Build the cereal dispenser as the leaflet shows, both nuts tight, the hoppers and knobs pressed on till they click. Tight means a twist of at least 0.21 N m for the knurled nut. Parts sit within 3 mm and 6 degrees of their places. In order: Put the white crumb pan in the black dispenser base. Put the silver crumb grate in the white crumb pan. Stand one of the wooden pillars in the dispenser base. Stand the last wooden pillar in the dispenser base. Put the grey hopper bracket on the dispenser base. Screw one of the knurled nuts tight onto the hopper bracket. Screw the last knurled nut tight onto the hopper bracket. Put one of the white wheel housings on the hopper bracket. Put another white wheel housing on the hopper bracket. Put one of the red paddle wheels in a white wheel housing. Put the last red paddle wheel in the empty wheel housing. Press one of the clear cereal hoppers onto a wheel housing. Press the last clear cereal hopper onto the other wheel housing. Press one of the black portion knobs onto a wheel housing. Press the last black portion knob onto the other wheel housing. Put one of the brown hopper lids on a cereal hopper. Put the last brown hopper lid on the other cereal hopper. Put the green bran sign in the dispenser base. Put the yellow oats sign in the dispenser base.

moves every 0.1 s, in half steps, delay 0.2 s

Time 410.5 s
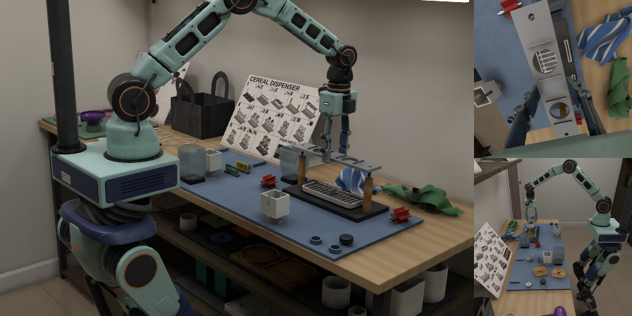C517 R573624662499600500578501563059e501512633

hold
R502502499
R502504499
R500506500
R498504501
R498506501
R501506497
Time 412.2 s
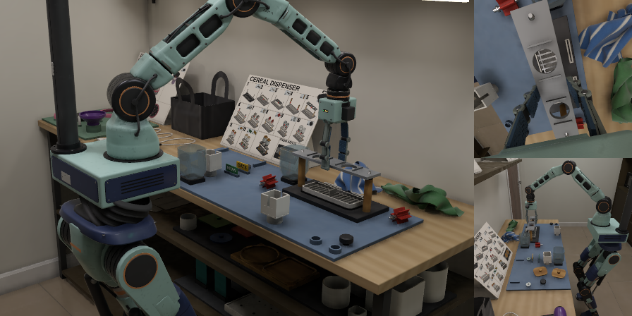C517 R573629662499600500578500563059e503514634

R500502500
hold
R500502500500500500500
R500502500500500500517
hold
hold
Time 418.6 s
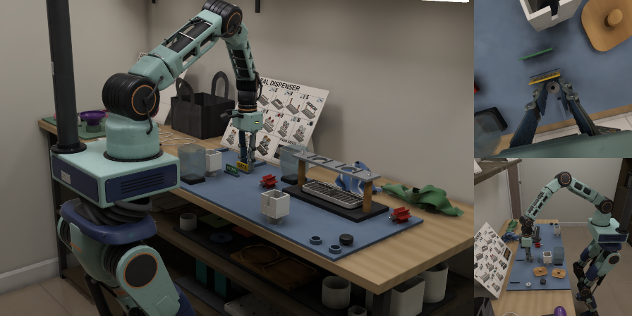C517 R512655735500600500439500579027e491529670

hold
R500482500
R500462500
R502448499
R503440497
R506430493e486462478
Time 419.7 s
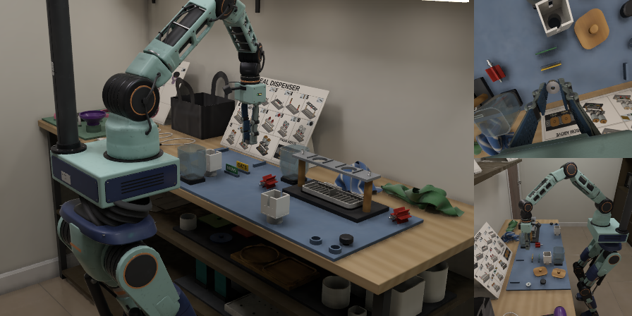C517 R514629733500600500439500579027e487516662

R536454457498506501500
R544470445500506500500
R553484435500508500500
R559494428500510500500
R562500425498512501500
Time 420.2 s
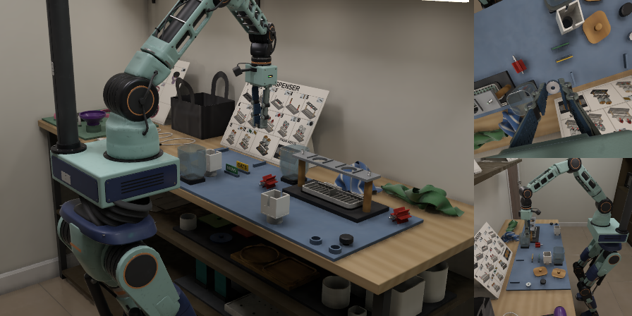C517 R523614721500600500443500582027e487508651

R562502425498510501500
R564498424499510498500
R563498426499510498500
R561500427500510500500
R559504432500510500500
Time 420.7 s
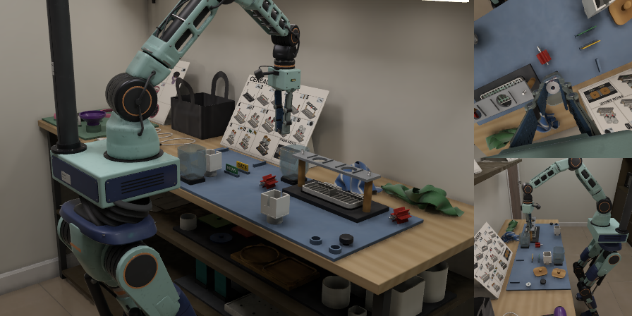C517 R540614701500600500451500587027e491505640

R549512445500508500500
R531520465
R516522482497502499500
R508520492e503504507
R503518497
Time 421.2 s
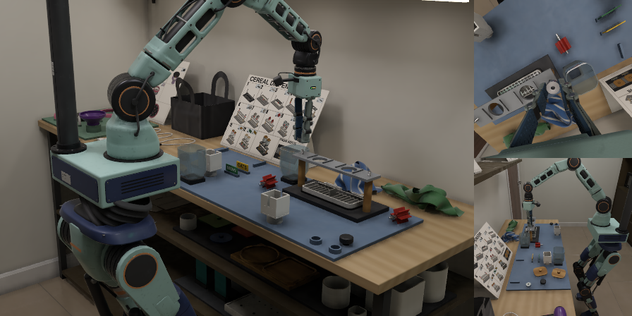C517 R552617687499600500457499590027e496507633

R499516498
hold
R500502500502500499500
hold
hold
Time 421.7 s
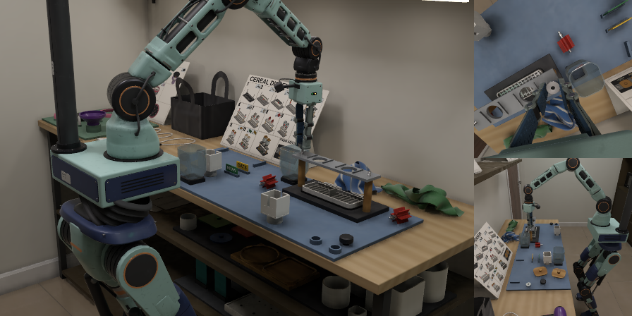C517 R553621687500600500457500590027e497508635

R498502501
R499506503
R501510502
R503508501
hold
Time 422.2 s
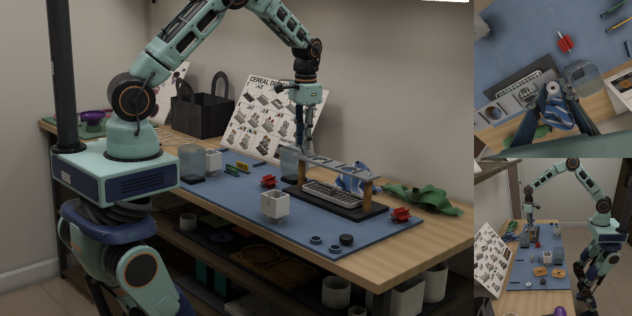C517 R553622687500600500457500590027e497508634

R501504502
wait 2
R500504500500510500500
R500504500500524500500
R501504502500538500500
R501500502500550500500
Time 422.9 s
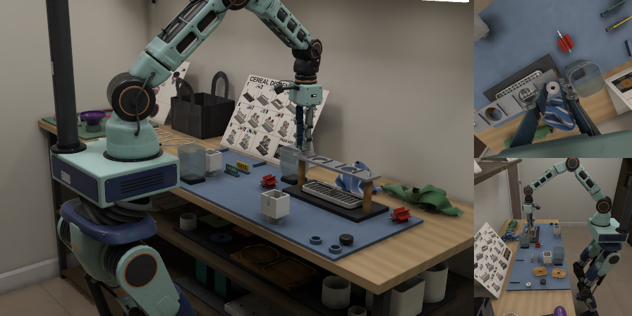C517 R553622687500600500460500592027e497508635

R500498500502564499500
R498498501502574499500
R498500501500576500500
R500500500498578501500
R500500500498576501500
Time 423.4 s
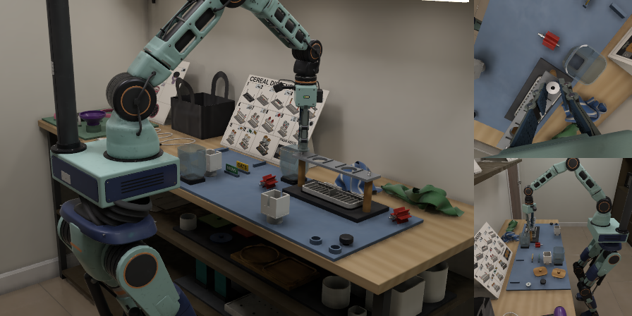C517 R553623687500600501510499599027e495507638

R499500498500576500500
R499500498500576500500
R500500500500578500500
R500500500500578500500
R500500500500578500500e483500527
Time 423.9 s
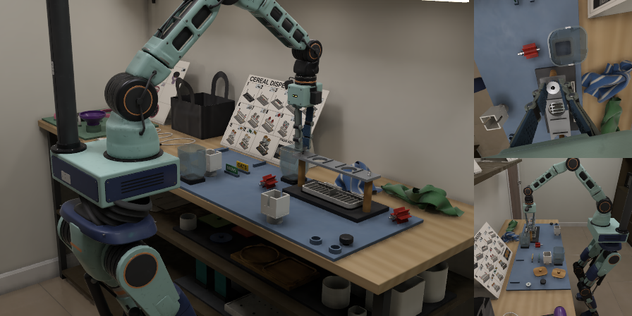C517 R553623686500600500574500567027e492507643

R500500500500578500500
R500500500498576501500
R500500500498578501500
R498500501500578500500
R498500501499578498500
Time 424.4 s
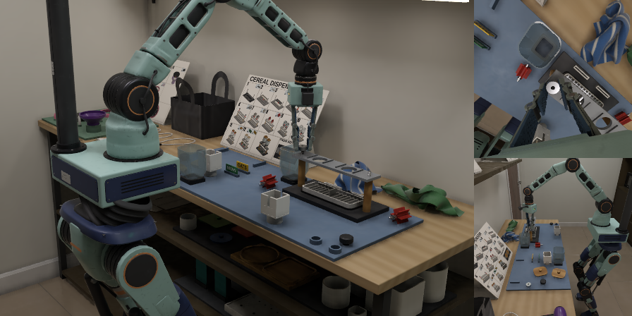C517 R553623686500600500600500501027e488507649

R498500501500576500500
R500502500500578500500
R498502501500578500500
R498500501500576500500
R498498501500576500500
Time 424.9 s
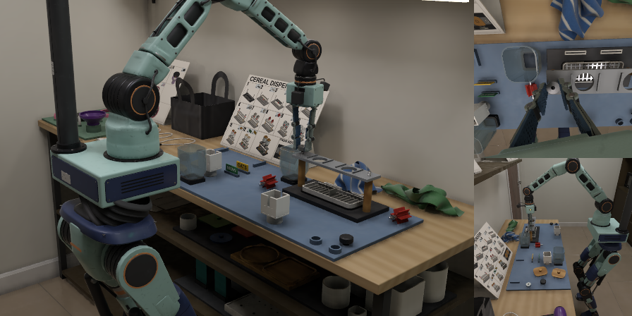C517 R553623687500600500575500434027e485508653

R498500501500576500500
R498500501500578500500
R498500501500578500500
R498500501500578500500
R498500501500578500500
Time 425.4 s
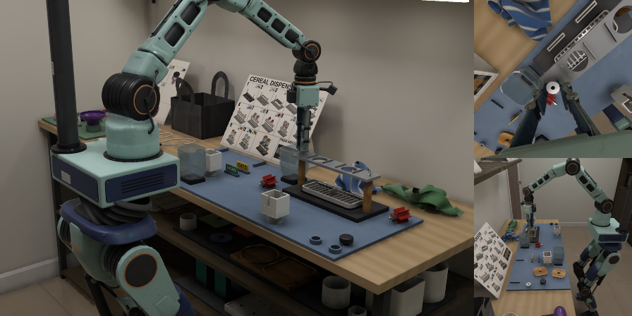C517 R553623687500600500512500401027e482509658

R498500501500578500500
R499500503500578500500
R499500503500578500500e487514527
R499502503500578500500
R499502503500578500500
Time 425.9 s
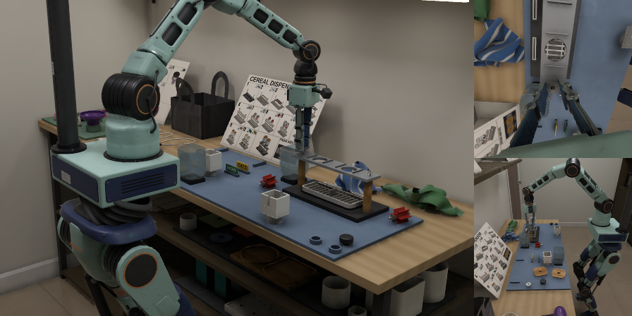C517 R553623687500600500443500418027e479511663

R499502503500576500500
R499500503500578500500
R499500503500578500500
R499500503500574500500
R499498503500566500500
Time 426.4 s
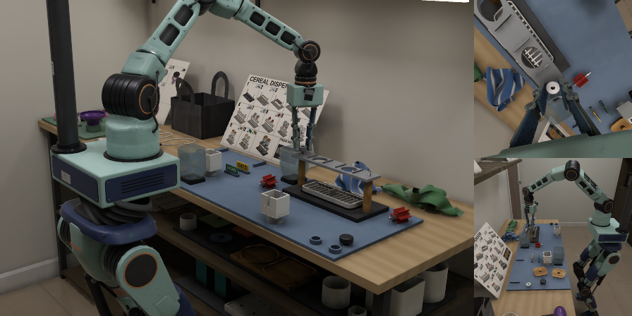C517 R553623687500600500402500478027e476514670

R499498503500558500500
R498500501500544500500
R498500501500530500500
R500500500500516500500
hold
